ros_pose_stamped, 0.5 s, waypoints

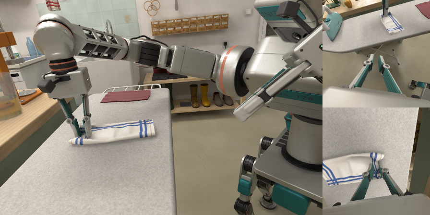R 789 -423 898, 0 1 -100, 80 -60 0, 19. L 600 -39 993, 49 -54 -69, -86 -41 -29, 17. Camera 958 119 1176, -61 -69 -40, -72 69 -10
right_pose: {position: {x: 0.7890, y: -0.4229, z: 0.8981}, orientation: {x: -0.895, y: -0.447, z: -0.004, w: 0.004}}
right_gripper: {position: 0.0185}
left_pose: {position: {x: 0.5998, y: -0.0394, z: 0.9933}, orientation: {x: 0.745, y: -0.537, z: 0.387, w: 0.082}}
left_gripper: {position: 0.0169}

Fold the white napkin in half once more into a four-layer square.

right_pose: {position: {x: 0.7963, y: -0.4283, z: 0.8935}, orientation: {x: -0.895, y: -0.446, z: -0.005, w: 0.001}}
right_gripper: {position: 0.0320}
left_pose: {position: {x: 0.6006, y: -0.0395, z: 0.9924}, orientation: {x: 0.745, y: -0.537, z: 0.387, w: 0.083}}
